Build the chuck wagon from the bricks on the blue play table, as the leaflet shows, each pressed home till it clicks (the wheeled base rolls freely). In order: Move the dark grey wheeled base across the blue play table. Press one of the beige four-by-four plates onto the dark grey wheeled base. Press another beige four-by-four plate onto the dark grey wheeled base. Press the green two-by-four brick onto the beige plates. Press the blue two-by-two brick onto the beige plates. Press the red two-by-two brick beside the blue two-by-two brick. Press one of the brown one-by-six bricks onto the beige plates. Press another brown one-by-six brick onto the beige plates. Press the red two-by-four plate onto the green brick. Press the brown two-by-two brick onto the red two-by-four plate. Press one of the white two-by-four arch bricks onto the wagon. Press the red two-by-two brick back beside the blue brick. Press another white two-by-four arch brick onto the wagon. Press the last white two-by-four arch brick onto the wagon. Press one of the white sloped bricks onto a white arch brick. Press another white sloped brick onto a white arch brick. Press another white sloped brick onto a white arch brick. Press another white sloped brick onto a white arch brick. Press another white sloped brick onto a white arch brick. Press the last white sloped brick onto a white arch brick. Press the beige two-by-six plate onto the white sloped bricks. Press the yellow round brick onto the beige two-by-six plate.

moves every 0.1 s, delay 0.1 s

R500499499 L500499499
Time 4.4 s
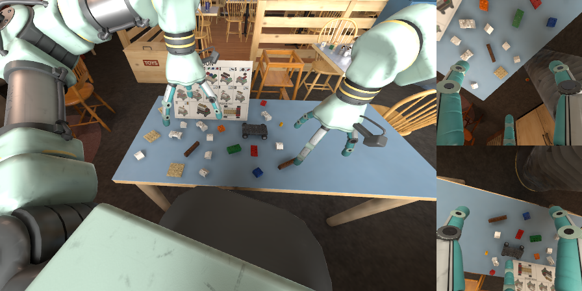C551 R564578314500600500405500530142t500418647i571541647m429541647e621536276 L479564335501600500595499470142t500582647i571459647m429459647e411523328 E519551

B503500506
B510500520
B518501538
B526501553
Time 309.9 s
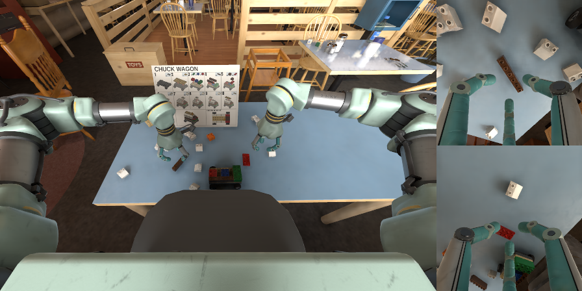C552 R546617343500600500495500400037t500473647i523513646m477514646e607551308 L456626337500600500586500450054t500535647i530482646m470482647e392553309 E500552

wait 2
L500503498
L499508497
L499513496
L499515496
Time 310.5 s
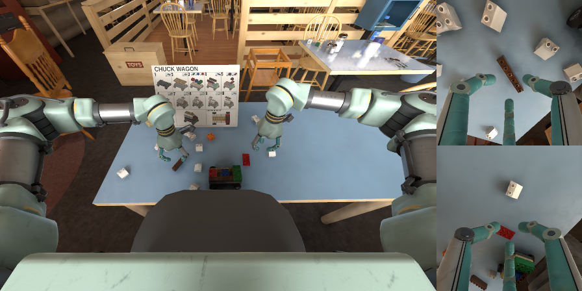C552 R546617343500600500495500400037t500473647i523513646m477514646e607551308 L455627337500600500586500450054t500535647i530482646m470482647e392554309 E500552

L499516496
L499515496
L499515496
L499514496
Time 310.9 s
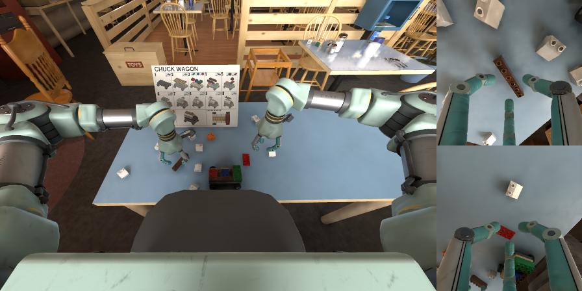C552 R546617343500600500495500400037t500473647i523513646m477514646e607551308 L455632336500600500586500450054t500535647i530482646m470482647e392557309 E500552

L499510497
hold
L500501499
hold
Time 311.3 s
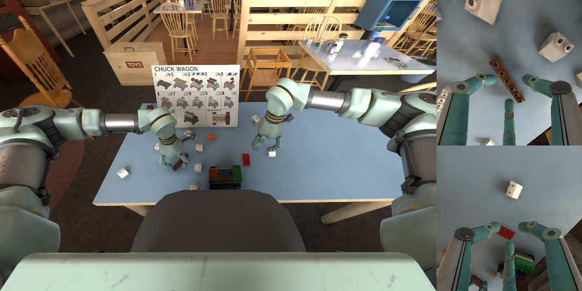C552 R546617343500600500495500400037t500473647i523513646m477514646e607551308 L455636335500600500586500450054t500535647i530482646m470482647e392559309 E500552

hold
L501499499
L502499499
hold
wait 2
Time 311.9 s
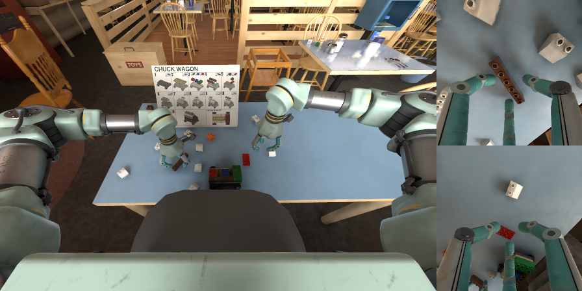C552 R546617343500600500495500400037t500473647i523513646m477514646e607551308 L455636335500600500586500450054t500535647i530482646m470482647e392559309 E500552

hold
Lt500492500i494504500m508504500
Lt500488500i490506500m511506500
Lt500488500i490506500m511506500
Lt500488500i490506500m511507500
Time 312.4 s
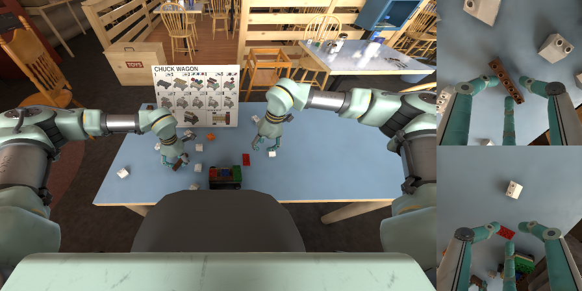C552 R546617343500600500495500400037t500473647i523513646m477514646e607551308 L455636335500600500586500450037t500526647i523486646m477487647e392559309 E500552

Lt500489500i490506500m510506500
Lt500495500i494504500m505503499
L500499499t500501499i495503500m500501499
Lt500495498i497503498m505504498
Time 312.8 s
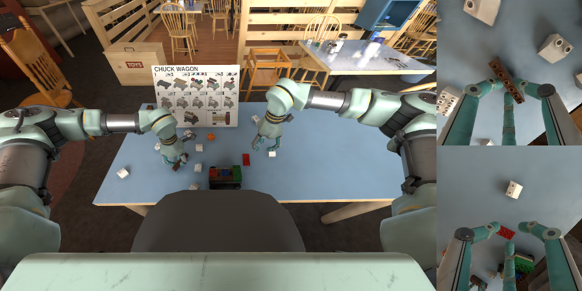C552 R546617343500600500495500400037t500473647i523513646m477514646e607551308 L455636335500600500586500450021t500518648i516490648m485490648e392559309 E500552

Lt500490496i494505496m509506496
hold
Li496505497m505506497
Li496505498m504506497
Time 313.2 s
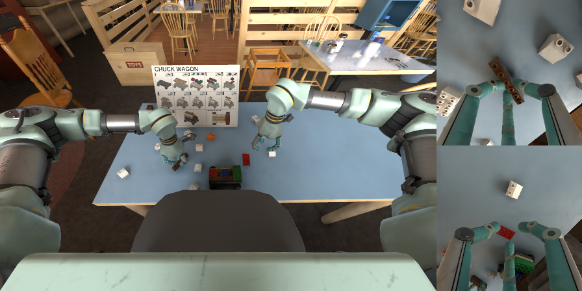C552 R546617343500600500495500400037t500473647i523513646m477514646e607551308 L455636335500600500586500450014t500517647i512491646m490491646e392559309 E500552

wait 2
L500493498
L500487498
L500477499500504499500
L500470500500508499500
